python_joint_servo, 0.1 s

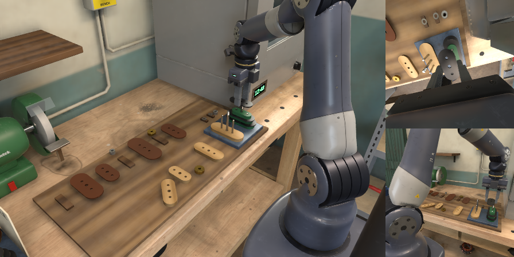R joints 32 29 86 0 65 -32, 433 -236 1009, 0 1 -100, 0 -100 -1, 37. Torso joints 516. Base. Camera -35 562 1536, 53 -62 -58, -76 -65 0
arm.servo_j([0.565, 0.510, 1.503, 0.003, 1.135, -0.563])
arm.gripper.move(0.037)
torso.move(0.516)
base.move(0.000, 0.000, 0.000)

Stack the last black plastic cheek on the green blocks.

arm.servo_j([0.590, 0.536, 1.488, 0.000, 1.115, -0.595])
arm.gripper.move(0.000)
